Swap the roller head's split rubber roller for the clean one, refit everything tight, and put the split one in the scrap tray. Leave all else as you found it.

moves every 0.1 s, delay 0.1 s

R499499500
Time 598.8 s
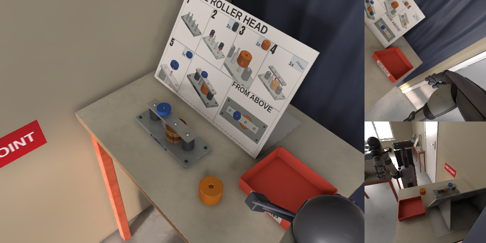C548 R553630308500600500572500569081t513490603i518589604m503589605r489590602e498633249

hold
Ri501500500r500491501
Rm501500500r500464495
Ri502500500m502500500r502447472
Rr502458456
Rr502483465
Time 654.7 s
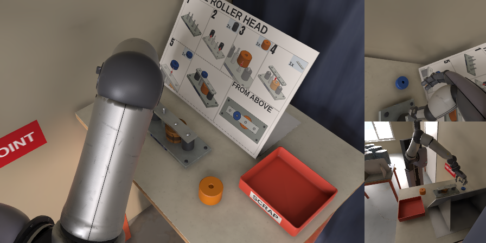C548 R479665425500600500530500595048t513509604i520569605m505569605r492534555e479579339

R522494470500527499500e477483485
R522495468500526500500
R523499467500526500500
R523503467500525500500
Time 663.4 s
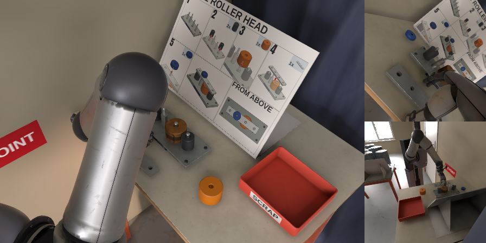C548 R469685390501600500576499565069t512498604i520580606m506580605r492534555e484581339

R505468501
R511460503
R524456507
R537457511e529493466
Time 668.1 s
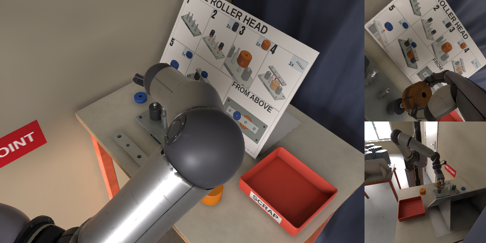C548 R513659391500600500576499565049t513509604i520571605m505571605r492536547e510582306

R540508473e520516467
R531505478e524526469
R526503481e538552466
R529503480e550587461
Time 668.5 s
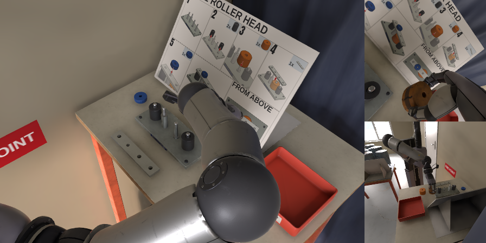C548 R526661382500600500576499565049t513509604i520571605m505571605r492536547e518590295

R535505477
R542507473
R548508468
R553508465e502600474
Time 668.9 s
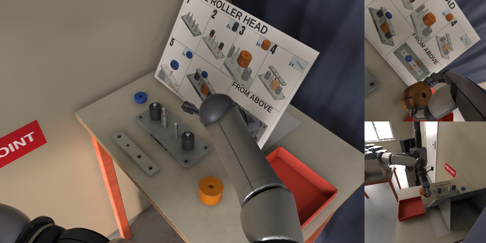C548 R537663375500600501576499565049t513509604i520571605m505571605r492536547e531625284

R554509463e493575477
R551509464e490547478
R544507468e491527481
R536505475e493513485
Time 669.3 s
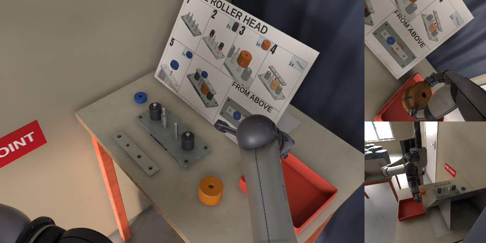C548 R553666364500600501576500565049t513509604i520571605m505571605r492536547e529645277

R525503484e496505490
hold
hold
hold
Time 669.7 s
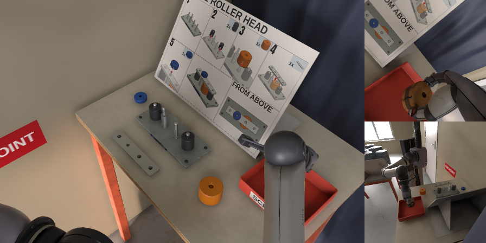C548 R561667359500600500576500565049t513509604i520571605m505571605r492536547e528646274

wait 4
R498498501
hold
hold
hold
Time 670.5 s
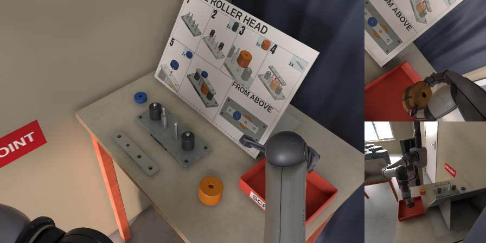C548 R561667359501600500576499565049t513509604i520571605m505571605r492536547e528646274

hold
R500506500
R500513500e498499495
R500522500
R500526500
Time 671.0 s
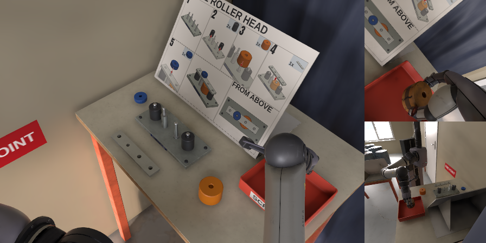C548 R561670359501600500576499565049t513509604i520571605m505571605r492536547e528646273

R500526499
R499522499
R499515500
R499510501
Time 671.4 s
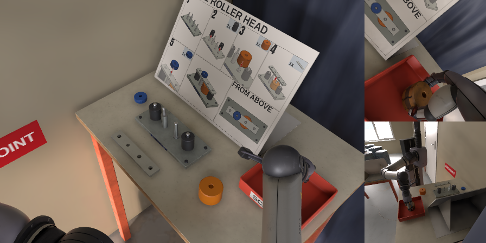C548 R562678359501600500576499565049t513509604i520571605m505571605r492536547e527647272

hold
R499502500
hold
hold
hold
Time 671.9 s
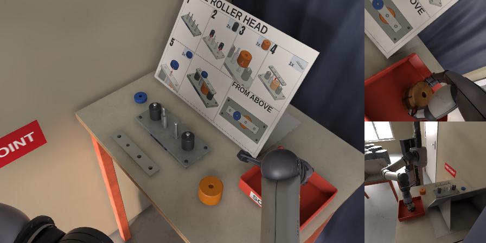C548 R561679359501600500576499565050t513509604i520571606m505571605r492536547e526648272

hold
Rt500511499i499494500m500494499
Rt500499500i500499500m500499500
Rt500499500i500502500m500501500
Rt500498500i500503500m500503500
Rt500497500i500504500m500504500
Rt500491500i500507500m500508500r500499502
Rm500506500r500499504
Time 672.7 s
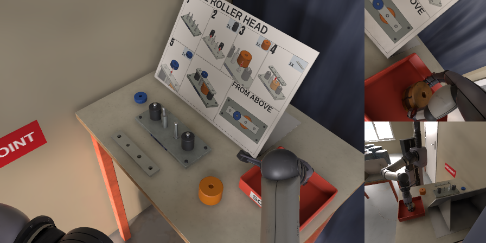C548 R561679359501600500576499565057t513505604i520575606m505575605r492536547e526648272

Rt500495500r500498505
Rr500499505
Rr500499504
hold
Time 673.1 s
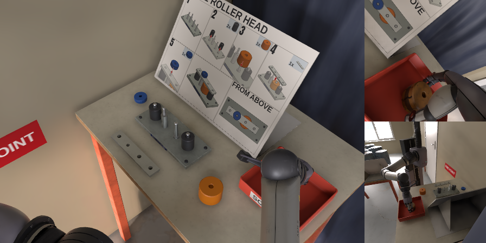C548 R561679359501600500576499565069t513498605i520580606m505580605r492534553e526648272

R499498500
R499493500r500500501
R499485501
R497478501500499500500
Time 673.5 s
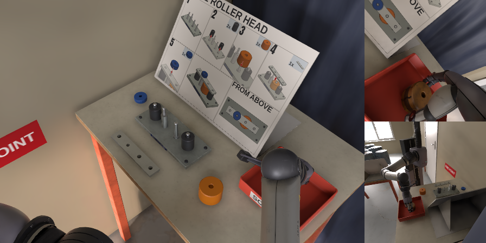C548 R561677359501600500576499565069t513498605i520580606m505580605r492533555e527647272

R493475501500497500500
R485477500500493500500
R473483500500489500500
R462490499500484500500
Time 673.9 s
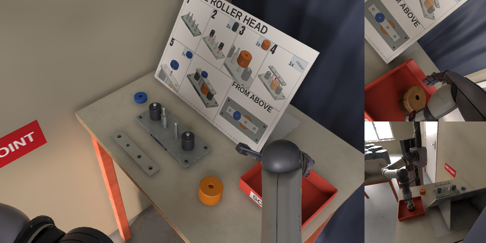C548 R558671359501600501572499569069t513498605i520580606m505580605r492533555e527647272

R453495499499480500500
R450499498499477500500
R449501498499476500500
R450502498500475500500
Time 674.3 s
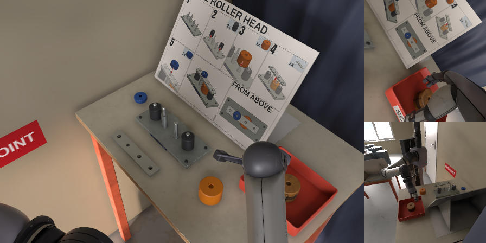C548 R544670359501600500555499584069t513498605i520580606m505580605r492533555e525651269

R450503500500475501500e494514494
R450503501500476500500
R450502501500477501500
R454502500500480500500
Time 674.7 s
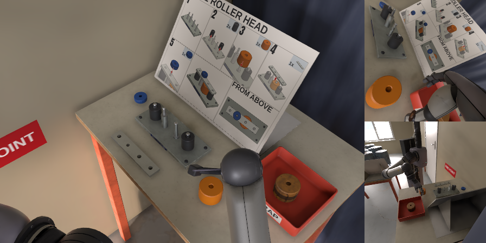C548 R528671359501600500531499595069t513498605i520580606m505580605r492533555e523654268

R461502499500484501500
R472502499500489500500
R483501499
hold
